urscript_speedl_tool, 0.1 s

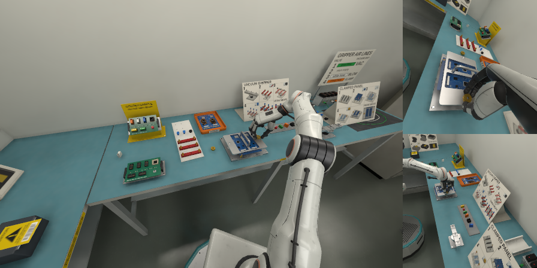R 371 593 635, 0 100 -1, -98 0 21, 21, tips 20 43 176, 34 85 178, 8 86 177, -14 58 82, -30 58 75. Base. Head 18 42. Camera 667, 0 67 74, 100 0 0

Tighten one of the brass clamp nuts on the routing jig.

speedl(in_tool([0.005, -0.002, -0.003, 0.00, 0.04, 1.24]), a=5)
rq_move(245)
set_thumb([0.000, 0.010, -0.005])
set_index([0.000, 0.000, 0.000])
set_middle([0.000, 0.000, 0.000])
set_ring([-0.005, 0.010, -0.008])
set_little([0.000, 0.000, 0.000])
set_base([0.000, 0.000, 0.00])
set_head([0.00, 0.00])
